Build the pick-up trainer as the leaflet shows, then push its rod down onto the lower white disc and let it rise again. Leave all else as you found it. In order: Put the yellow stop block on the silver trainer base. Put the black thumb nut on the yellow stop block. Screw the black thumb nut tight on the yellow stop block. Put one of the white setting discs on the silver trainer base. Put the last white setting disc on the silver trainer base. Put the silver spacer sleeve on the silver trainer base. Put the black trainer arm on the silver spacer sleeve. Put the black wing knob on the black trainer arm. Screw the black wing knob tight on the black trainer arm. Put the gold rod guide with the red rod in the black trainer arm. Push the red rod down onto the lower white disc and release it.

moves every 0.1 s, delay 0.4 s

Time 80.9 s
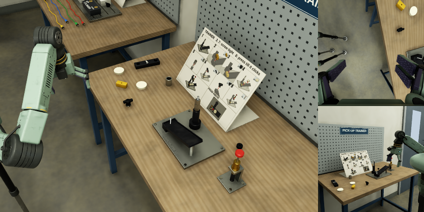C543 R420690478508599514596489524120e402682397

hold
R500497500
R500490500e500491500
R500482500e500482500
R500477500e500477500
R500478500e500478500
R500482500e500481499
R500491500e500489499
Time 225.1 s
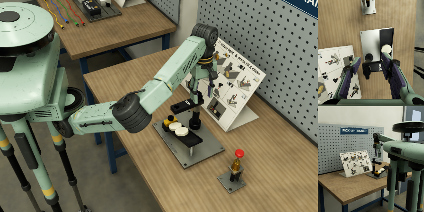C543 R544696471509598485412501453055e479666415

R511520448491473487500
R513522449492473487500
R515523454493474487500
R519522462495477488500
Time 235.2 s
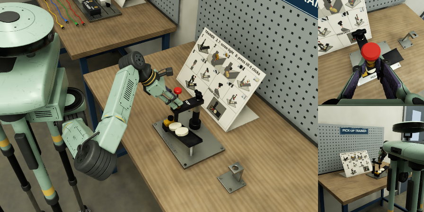C543 R518702477564577507510501401028e458680388

hold
hold
R494496500
R487491499
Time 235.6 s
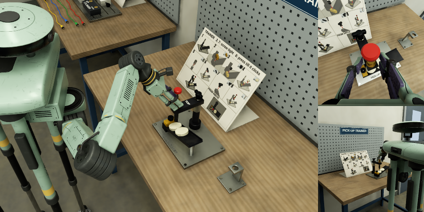C543 R518703477564577507510501401044e458680388

R480481499
R479471499
R491462503
R507460506499500500469
R521465509
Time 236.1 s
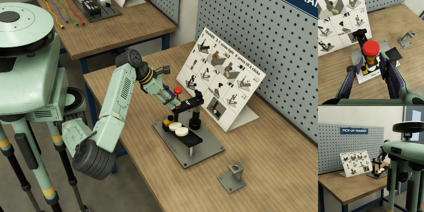C543 R514699476564577507510501401044e456678387

R527474509
R522486506e516496512
R514495504e516505506
R507500502
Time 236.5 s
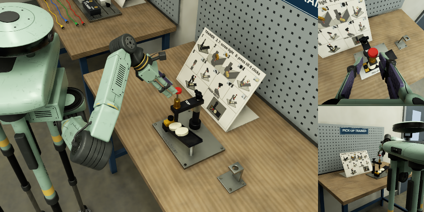C543 R515683478564577507510500401037e456670392

hold
hold
hold
R500502499
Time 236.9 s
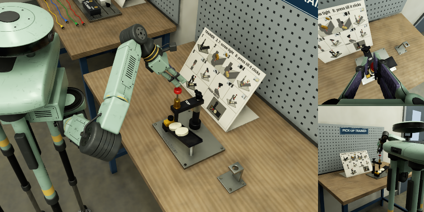C543 R521680480564577507510500401013e462669396

R500505499
R500510500
R500513500
R500515500
R500517500
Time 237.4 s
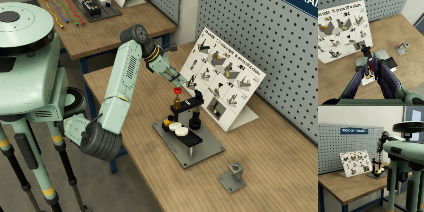C543 R521680480564577507510500401013e462670396

R500515500
R500513500
R500511500
R500509500
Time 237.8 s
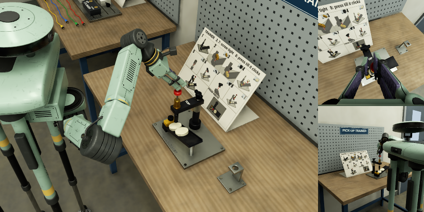C543 R521685480564576507510500401013e462672394

R500507500
R500507500
hold
hold
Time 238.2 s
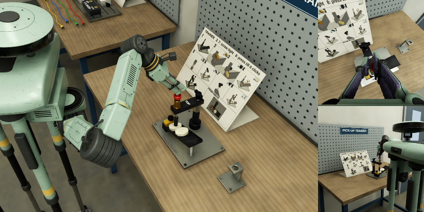C543 R521690480565576507510500401013e462673393

R500504500
R500500501
R500492501
R500484500501500501540
R497479500501500501540
